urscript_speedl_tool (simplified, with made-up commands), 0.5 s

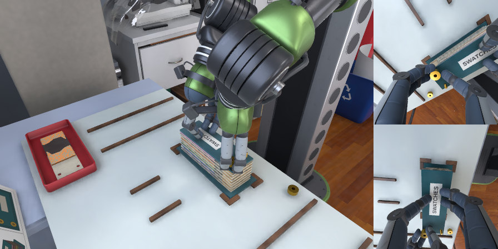R 27 352 450, 0 100 0, 69 0 72, 15, tips 0 -16 144, 12 16 146, -12 16 146. L 70 350 356, -1 100 0, 6 0 100, 16, tips 0 20 144, 12 -9 145, -12 -17 146. Base. Camera 446, -2 60 80, 100 3 0

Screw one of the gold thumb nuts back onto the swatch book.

right: speedl(in_tool([0.000, 0.000, 0.000, 0.00, 0.00, 0.00]), a=5)
right: rq_move(219)
right: set_thumb([0.000, 0.000, 0.000])
right: set_index([0.000, 0.000, 0.000])
right: set_middle([0.000, 0.000, 0.000])
left: speedl(in_tool([-0.005, -0.004, -0.001, 0.01, 0.00, -0.93]), a=5)
left: rq_move(226)
left: set_thumb([0.000, -0.007, 0.000])
left: set_index([0.000, 0.000, 0.000])
left: set_middle([0.000, 0.000, 0.000])
set_base([0.000, 0.000, 0.000])
